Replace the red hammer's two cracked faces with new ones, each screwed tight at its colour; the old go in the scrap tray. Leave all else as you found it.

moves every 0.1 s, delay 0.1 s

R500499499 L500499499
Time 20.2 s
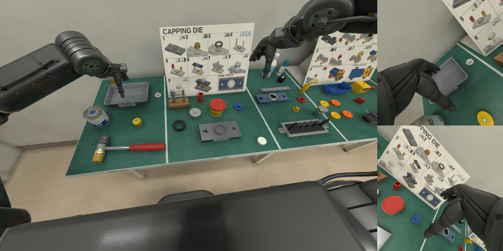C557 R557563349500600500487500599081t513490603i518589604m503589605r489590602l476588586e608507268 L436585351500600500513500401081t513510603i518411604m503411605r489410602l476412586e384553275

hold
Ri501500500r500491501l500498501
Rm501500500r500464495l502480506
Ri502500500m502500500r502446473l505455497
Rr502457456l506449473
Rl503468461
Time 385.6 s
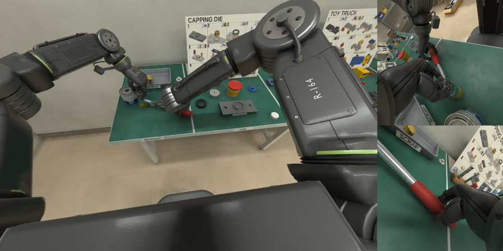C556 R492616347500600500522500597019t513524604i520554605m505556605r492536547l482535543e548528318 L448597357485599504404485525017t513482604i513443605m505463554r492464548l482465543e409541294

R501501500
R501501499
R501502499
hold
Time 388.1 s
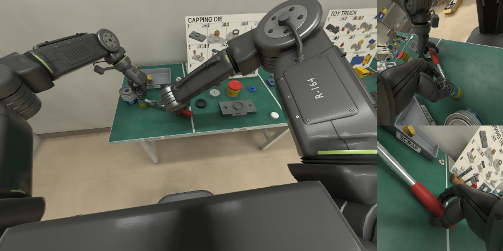C557 R492614347500600500522500597041t513513604i520566605m506566605r492533555l482532550e548527317 L448597357485599504404485525017t513481604i513442605m505463553r492463547l482465543e409541294

hold
Rt500503500i500497500m500497500
Rt500505500i500495500m500495500
Rm500495500
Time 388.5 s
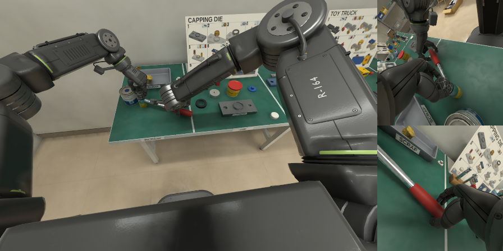C557 R492613347500600500522500597040t513513604i520566605m506566605r492534555l482532550e549526317 L448597357485599504404485525017t513481604i513442605m505463553r492463547l482465543e409541294

Rt500504500i500495500m500495500
Rt500503500i500496500m500495500
Rt500503500i500496500m500495500
Rt500503500i500501500m500495500
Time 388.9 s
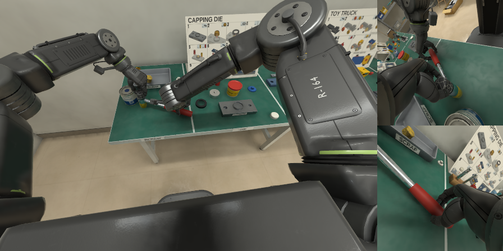C557 R492613347500600500522500597029t513518604i520560605m506559605r492534555l482532550e549526317 L448597357485599504404485525017t513481604i513442605m505463553r492463547l482465543e409541294

Rt500503500i500501500m500500499
Ri500498500m500498499
Rt500509498i499494499m499494498r500500498l500501499
Rt501515496i499491498m499490497l500500498
Rt501516496i499491498r500500497l501500498
Rt502517496i499491498m500490497l501500498
Ri499491498r500500498l501500498
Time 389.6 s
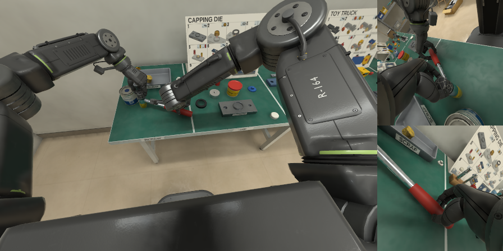C557 R492613347500600500522500597023t513521604i520558605m505557605r492534553l483533548e549526317 L448597357485599504404485525017t513481604i513442605m505463553r492463547l482465543e409541294

Rr500500498l500500498
Rt501516495r500500498l500500498
hold
Rr500500498l500500498
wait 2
Rr500501499l500501499
hold
R501501499
hold
R501502499r499501499l500501499
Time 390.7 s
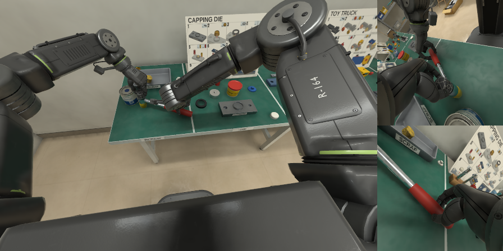C557 R492613347500600500522500597023t513522604i520558605m505557605r492534548l482534543e549526317 L448597357485599504404485525017t513481604i513442605m505463553r492463547l482465543e409541294

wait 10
L501499499501496500500
L501499499501494500500
L501499499501491500500
L501499499501490500500
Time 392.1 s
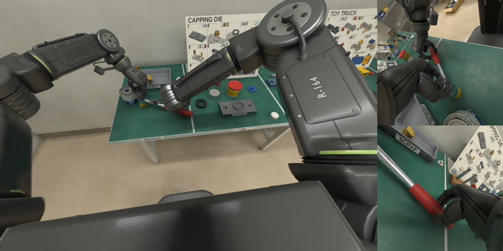C556 R492613347500600500522500597023t513521604i520557605m505557605r491535547l482535543e549526317 L448597357485599504404485522017t512481604i513442605m505463553r492463547l482465543e408541294

L501499499502489500500
L501499499502488499500
L501499500503487499500
L501499500503486499500t510460480
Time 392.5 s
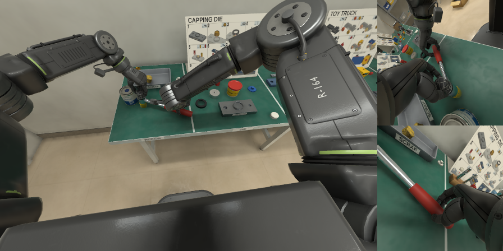C556 R492613347500600500522500597023t513522604i520558605m505557605r491535547l482535543e549526317 L448597357485599504402485511017t509481604i514442605m505463553r492463547l482465543e406541292

L501499500503485500500
L500499500502485500500
L500499500502485500500t514460481e493495494
L500499500502485499500
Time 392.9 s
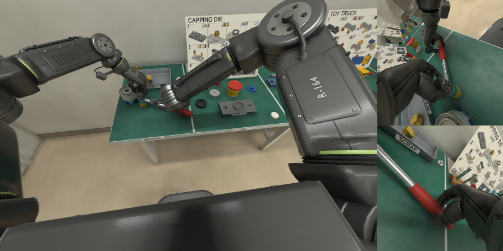C556 R492613347500600500522500597023t513522604i520558605m505557605r491535547l482535543e549526317 L448597357485599504401485496016t506481603i515442605m505463553r492463547l482465543e402540290

L500499500503485499500t517461480i506539479
L501499500503486499500
L500499500502489500500
Lt518460480
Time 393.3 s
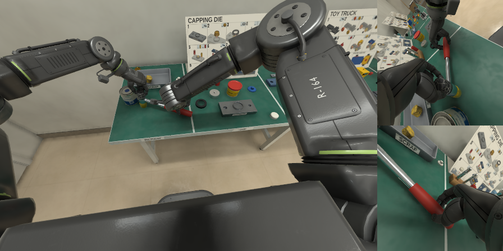C556 R492613347500600500522500597023t513522604i520558605m505557605r491535547l482535543e549526318 L448597357486599504403487481015t505480603i515442605m505463553r492463547l482465543e400539288

hold
Lt517460479
hold
Lt504460480
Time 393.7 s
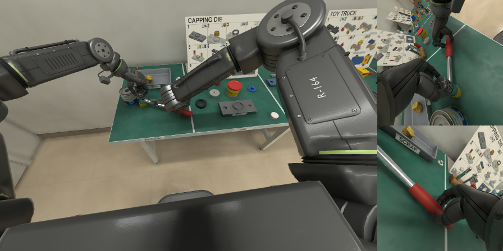C556 R492613347500600500522500597023t513521604i520557605m505557605r491535547l482535543e549526318 L448597357486599504404487475016t519481604i512442605m505463553r492463547l482465543e399538287

hold
Lt496463482i509539479
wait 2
Rt503517496r500501499 Lt493469487i506533486
Lt492475491i505527490
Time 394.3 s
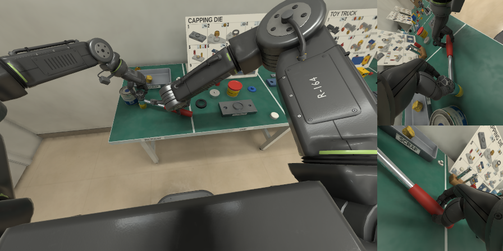C556 R492613347500600500522500597023t512521604i520557605m505557605r491535547l482535543e549526318 L448597357486599504404487475015t525479603i512442605m505463553r492463547l482465543e399538287

Lt490479493i504524492
L501500499500498500500t491481494i504521493
L501500499502490500500t492483495i503519494
L500500499503479500500t494484496i503518495e495488493
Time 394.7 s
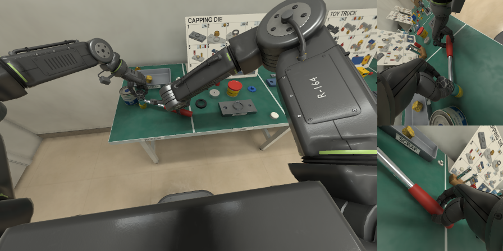C556 R492613347500600500522500597023t513521604i520557605m506557605r491536547l482535542e549526318 L448597357486599504404487474017t519482604i512442605m505463553r492463547l482465543e399538287

L500500500505466499500t495484496i503517495
L500499500507457499500t497485497i503516496
L500499499508452498500e498472490
L500500499508450497500t500486497i501515496e498482493
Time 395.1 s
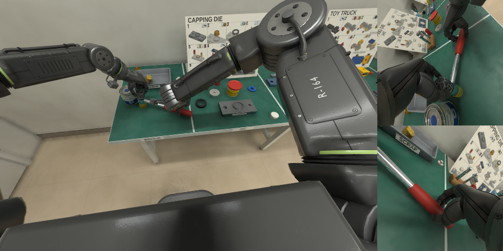C556 R492613347500600500522500597023t513521604i520558605m506557605r491536547l482535542e549526318 L448597357484599504420489441018t513483604i514441606m505463553r492463547l482465543e397533284

L500500499509449497500
R501502500 L500500500509449497500
L500499500509453498500
L500499501508460498500t500486497
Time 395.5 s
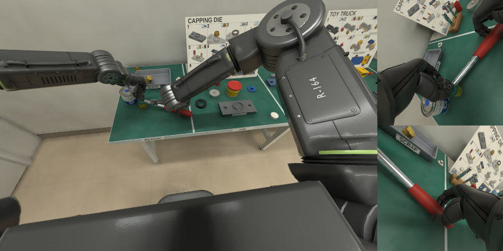C556 R492614347500600500522500598023t513521604i520557605m506557605r491536547l482535542e548527318 L448597357485599503462497408018t513483604i513442606m505463553r492463547l482465543e397528282

L501499501505472499500
hold
L500500500501493500500
R501502499 L500500499
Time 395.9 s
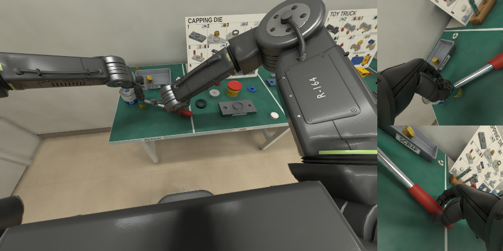C556 R492614348500600500522500598023t513521604i520557605m506557605r491536547l482535542e548527318 L448597358485599504491503400018t513483604i513442605m505463553r492463547l482465543e399528284

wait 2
Lt501489498i501510498
Lt500496499i500503499
Lt500501500i500499500
Lt500501500i500499500
Lt500501500i500498500
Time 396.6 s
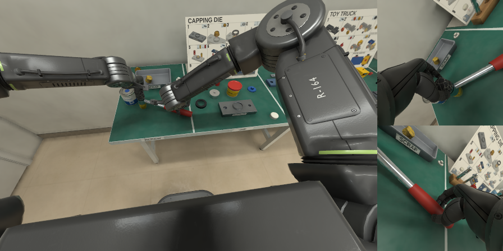C556 R492614347500600500522500598023t513521604i520557605m506557605r491536547l482535542e549527318 L448597357485599504492503400020t513485604i513441605m505463553r492463547l482465543e399528285

Lt500502500i500497500
R501501500 L501500500t500505500i500493500m500500501r500501501l500500501
Lm500501505r500500503l500501503
R501502500 Lm500500505r500501504
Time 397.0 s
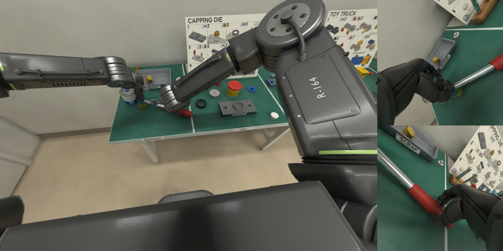C556 R492614347500600500522500598023t513521604i520557605m506556605r491536547l482535542e549527318 L448597358485599504492503400026t513488605i513437605m505463553r492464547l482465543e399528285

Lt500499500m500500505r500503504l501502503
L501499499500502500500t500498500m500500505r500502504l501501503
R501501500t503518495m499493498 L500499499499508500500r500501504l501501503
L500499500497516501500m500500503
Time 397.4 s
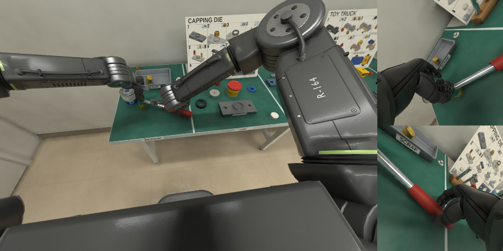C556 R492614347500600500522500598023t513520605i520556605m506556605r491536547l482535542e549527318 L448597358485599504492503400029t513490605i513434605m505463559r492466552l482467547e399528285

R501502500 L499500500496526501500t500499500
L500500500494535502500r500500501l500500501
L500500499493545502500t500499500
R501501500 L500499500492554502500
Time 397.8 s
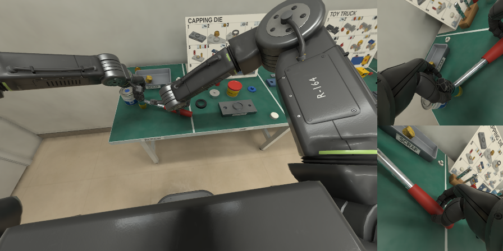C556 R492614347500600500522500598023t513520605i520556605m505556605r491536547l482535542e549527318 L448598357485599503469498405028t513489605i513434605m505463562r492466555l483467549e397528283

L500498501492560501500
R501502500 L501498501491563501500
L502498500491564500500
L503498499491564500500e525527526
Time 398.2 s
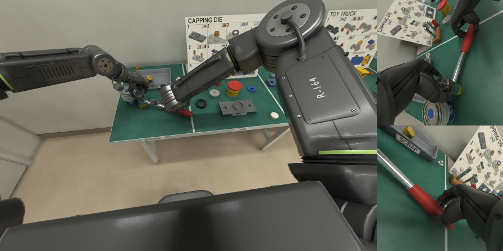C556 R492614347500600500522500598023t513520605i520556605m505556605r491536547l482535542e549527318 L447598357483598503421488440028t513488605i513434605m505463562r492466555l482467550e396534283

L502499499491559500500
R502501500 L503498499493551500500e534511527
L503498499495534500500
L502498499497519500500
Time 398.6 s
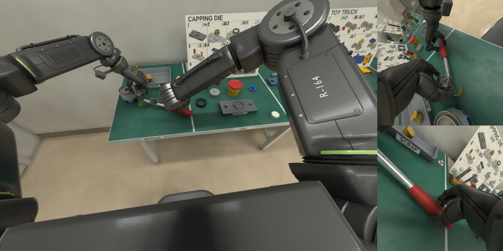C556 R492612347500600500522500597023t513520605i520556605m505556605r491536547l482535542e549526318 L448596357485599504401485501028t513488605i513434605m505463562r492466555l482467550e404540291

hold
Lt500497500i500503500
R501502500 Lt500495500i500505500
Li500505500
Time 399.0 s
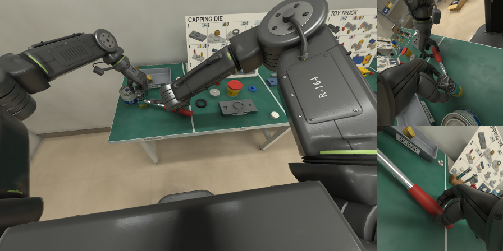C556 R492613347500600500522500598023t513520605i520556605m505556605r491536547l482535542e549526317 L448596357486599504403485517027t513488605i513434605m505463562r492466555l482467550e407541293

Lt500495500i500505500
Lt500496500i500505500
Lt500496500i500505500
Lt500497499i500503499
Lt500493498i501507498m500500499r500500499l500500499
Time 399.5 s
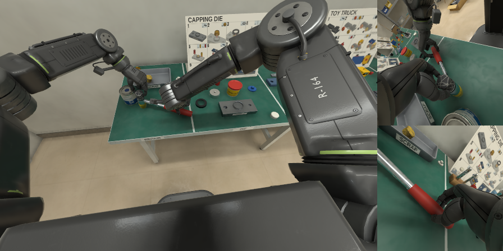C556 R492613347500600500522500598023t513520605i520556605m505556605r491536547l482535542e549526318 L448596357485599504403485517018t513482604i513440605m505463562r492466555l482467550e407541294

Lt500488497i501512497m500500497r500500497l500500498
hold
L501500499501498500500t501488498i501512497m500500497l501500498
L501500499502489500500i502512497m500500497r500500498l501500498
L501500499504477499500r500500498
L500500499505463499500t502487497m500500497r500500498l500500498e476489481
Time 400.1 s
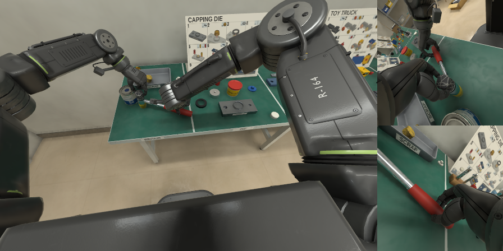C556 R492613347500600500522500598023t513520605i520556605m505556605r491536547l482535542e549526318 L448596357485599504402485515017t512481604i513442605m505463558r492466552l483467547e407541293

L500499500507453498500
L501499499508447498500t503486497i501512497m500500498r500500498l500500498
L501500499509444497500m500500498r500500498e483471478
L502500498510444497500t504486497m500500498l500499499
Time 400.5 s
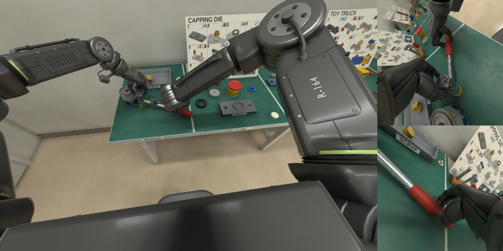C556 R492613347500600500522500598023t513520605i520556605m505556605r491536547l482535542e549527318 L448597357484599503406485469017t511482604i513442605m505463555r492466550l483467545e399537287

L503500498510444496500m500499498r500499498l500499499e496476488
L503499498510444496500e499487495
Rt502518494 L504499499510444496500
L504499500509449497500t507485497i501510498r499499499l500499499
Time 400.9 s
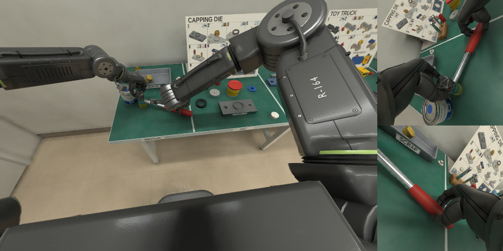C556 R492613348500600500522500597023t513520605i520556605m505556605r491536547l482535542e549526318 L447597357484599503441493420018t509483604i512443604m505462553r492466548l482466544e396528282

L504499501508456498500
L504499500506470499500
Lt509484497r500499500l500499500
hold
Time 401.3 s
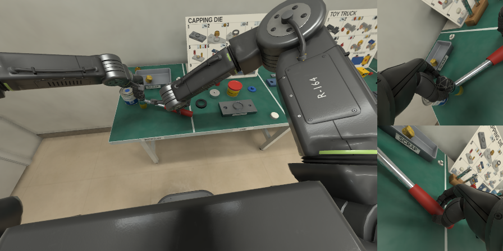C556 R492613348500600500522500597023t512521604i520557605m505556605r491536547l482535542e549527318 L448597358485599504486502401018t509482604i512442605m505462553r491465547l482465543e398528284

hold
hold
hold
L501499499500500500500
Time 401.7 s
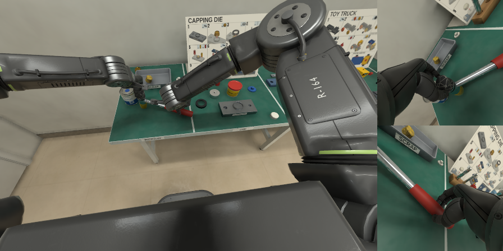C556 R492613348500600500522500597023t511521604i520557605m505557605r491536547l482535542e549527318 L448597358485599504492503400017t510481604i512441605m505462553r492464547l482465543e399528284

hold
hold
Rt504517495 L502500500
hold
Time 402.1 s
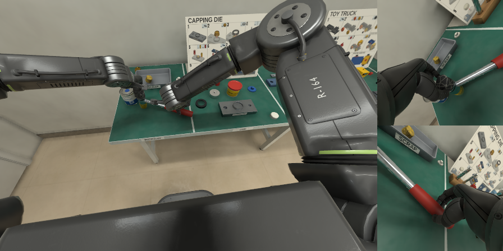C556 R492613348500600500523500597023t511521604i520557605m505557605r491536547l482535542e549527318 L447597357486599504492503400017t512481604i512441605m505462553r492464547l482465543e399528284

Lt504491498i501509498
Lt501498500i500502500
Lt500501500i500499500
Lt500501500i500499500
Lt501502500i500498500
Lt501502500i500498500
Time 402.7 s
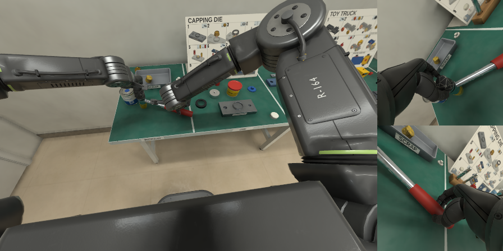C556 R492613348500600500522500597023t512521604i520557605m505557605r491536547l482535542e549527318 L448597357486599504492503400020t510483605i512439606m505462553r492464547l482465543e399528284

Lt501506500i500494500m500501502r500500501l500500501
Lt502505500m500500505r500501504l500500503
Lt502503500i501497500m500500505r500501503l500501503
Lt501500500m500500505r500501505l501502505
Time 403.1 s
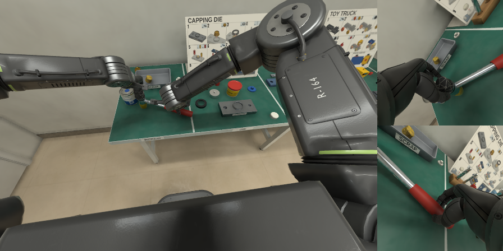C556 R492613347500600500522500597023t512521604i520557605m505557605r491536547l482535542e549527318 L448597358485599504492503400027t512488605i512434606m505463555r492465549l482465544e399528284

L500499499500502500500m500501504r500501504l500501503
L500499499499509501500m500501504r500501504
L501500499497518501500r500500502l500500501
L500500499495528502500l501501502
